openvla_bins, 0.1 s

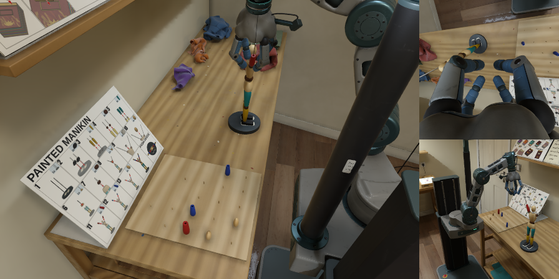R 122 -228 780, 4 54 84, -92 36 -18, 34, tips 0 -27 157, 26 0 158, 0 26 157, -27 0 157. Base. Camera 758, 0 -73 -68

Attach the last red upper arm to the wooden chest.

123 141 126 123 136 140 54 128 128 128 128 128 128 128 128 128 128 128 128 128 128 128
